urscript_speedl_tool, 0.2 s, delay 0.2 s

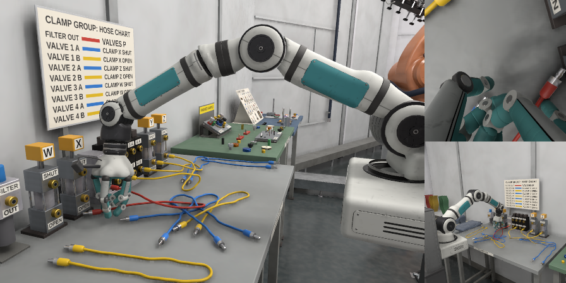R -262 361 778, -5 97 -24, 9 24 97, 57, tips 0 -16 147, -20 7 93, 45 63 147, -9 13 147, 12 4 124. Base. Camera 393, 0 22 98, 100 -1 0

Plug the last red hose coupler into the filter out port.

speedl(in_tool([-0.022, -0.058, 0.010, 0.04, -0.02, -0.06]), a=5)
rq_move(163)
set_thumb([0.000, 0.000, 0.000])
set_index([0.000, 0.000, 0.000])
set_middle([0.000, 0.000, 0.000])
set_ring([0.000, 0.000, 0.000])
set_little([0.000, 0.000, 0.000])
set_base([0.000, 0.000, 0.00])
